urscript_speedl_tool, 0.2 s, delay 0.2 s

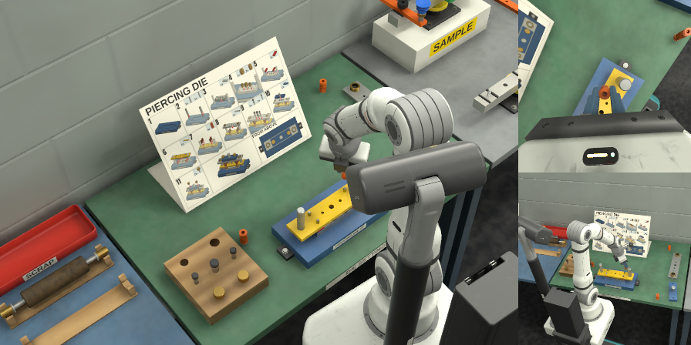R 145 1417 1204, 8 96 27, 95 0 -30, 18. Base. Camera 1556, -4 76 65, 100 5 0

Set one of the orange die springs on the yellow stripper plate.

speedl(in_tool([-0.007, 0.004, 0.017, 0.00, 0.00, 0.00]), a=5)
rq_move(230)
set_base([0.000, 0.000, 0.00])
